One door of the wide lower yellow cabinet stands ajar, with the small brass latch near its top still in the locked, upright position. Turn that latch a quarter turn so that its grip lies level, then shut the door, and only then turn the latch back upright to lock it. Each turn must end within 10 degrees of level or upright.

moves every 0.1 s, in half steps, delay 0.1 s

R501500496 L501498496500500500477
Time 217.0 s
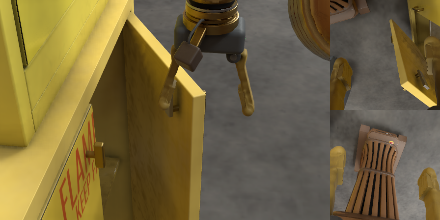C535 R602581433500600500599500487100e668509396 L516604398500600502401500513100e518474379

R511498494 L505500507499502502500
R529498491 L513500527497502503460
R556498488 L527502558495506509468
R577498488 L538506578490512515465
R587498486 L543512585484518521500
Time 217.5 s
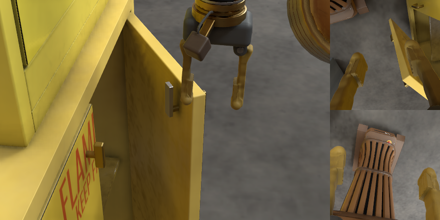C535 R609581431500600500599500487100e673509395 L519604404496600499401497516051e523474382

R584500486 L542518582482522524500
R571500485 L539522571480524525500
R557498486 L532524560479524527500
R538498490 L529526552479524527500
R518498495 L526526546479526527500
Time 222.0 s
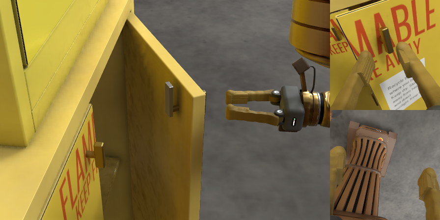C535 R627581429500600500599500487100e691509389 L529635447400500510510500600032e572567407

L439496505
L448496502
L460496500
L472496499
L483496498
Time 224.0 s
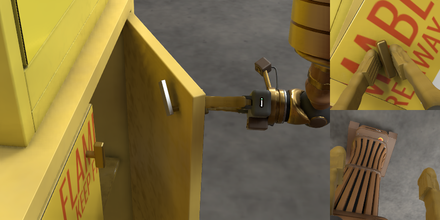C535 R627581429500600500599500487100e691509389 L516635448400500509506573568013e564565411

L498498499382502511500
L498496499400500508500e483524498
L495496496424500508500
L487496494456502504500
L474496488
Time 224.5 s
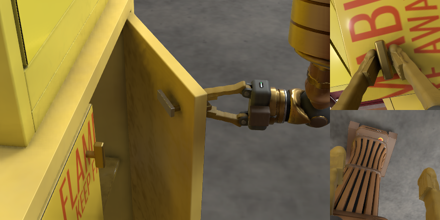C535 R627581429500600500599500487100e691509389 L516635448400500510500600496012e562564412

L455496479
L437498474500500500500
L423498473503500500500
L417498473504502498500
L413498477504502498500
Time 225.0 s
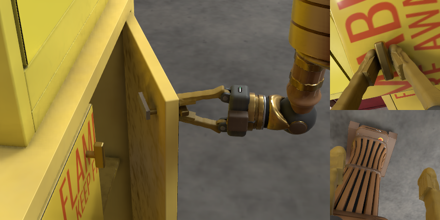C535 R627581429500600500599500487100e691509389 L502635444401500512499600496012e558561414

L412496482504500498500e451510508
L416498487504500498500e447516506
L420498491
L433498495503502500500
L446498495
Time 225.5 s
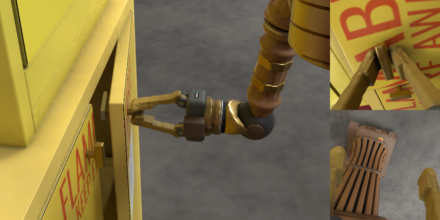C535 R627581429500600500599500487100e691509389 L484635441401500513500600499012e548561416

R500498497 L459498496503500500500
L467498495
L473498498500500500500
L479496497500502500500
hold
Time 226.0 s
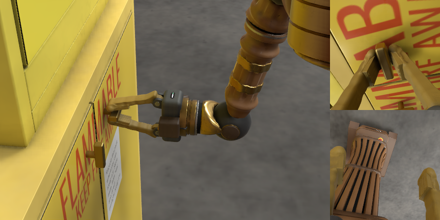C535 R627581429500600500599500487100e691509389 L476635442401500514500600500011e545561416

hold
hold
L495498496530502497500
L495498496563502492500
L495498496595500485500e490516496
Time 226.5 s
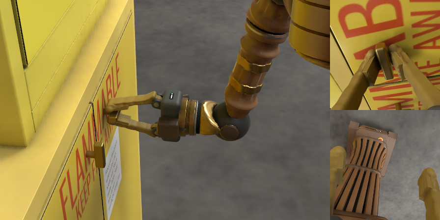C535 R627581429500600500599500487100e691509389 L476635442401500515502599516011e545562416

L494498495614500482500
L495498496622500482500
L495498496625500482500e493518496
L494498498623500480500
L494498498618500481500
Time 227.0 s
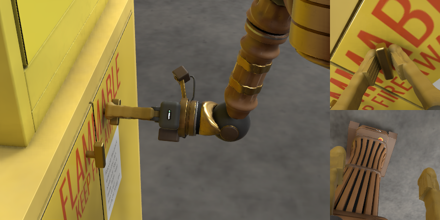C535 R627581429500600500599500487100e691509389 L476635442401500515512554583011e545562416

L494498498595500485500
L494498498570500490500e491514495
L494498498543500493500
L496500499522500496521
L496500499510500498500
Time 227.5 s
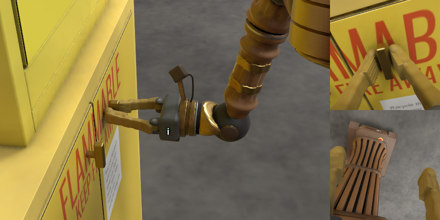C535 R627581429500600500599500487100e691509389 L476635441401500515515497599014e545561416

hold
hold
L504496495
L519498493
L540500490501500498540
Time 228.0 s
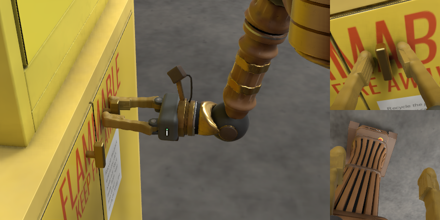C535 R627581429500600500599500487100e691509389 L476635441401500515515495599032e545561416

L567500484500500500540
L582498482500500500540
L591498481500500500540e542510492
L588498484500500500535e538510490
L577498488e533510489
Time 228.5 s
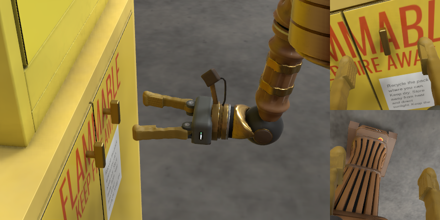C535 R627581429500600500599500487100e691509389 L494635438401501515515495599099e555560415

L562496487e526514491
L538496490
hold
L503496497
hold
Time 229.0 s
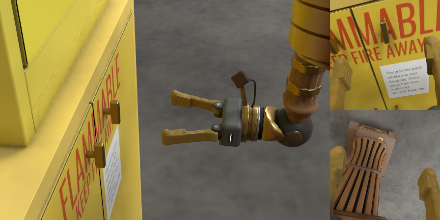C535 R627581429500600500599500487100e691509389 L502635437401501515515495599100e559559414

hold
hold
hold
hold
hold
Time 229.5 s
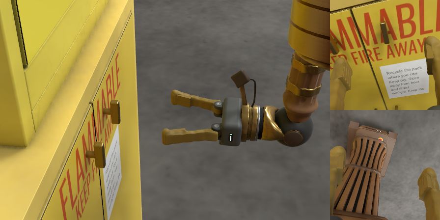C535 R627581429500600500599500487100e691509389 L502635437401500515515495599100e559559414

hold
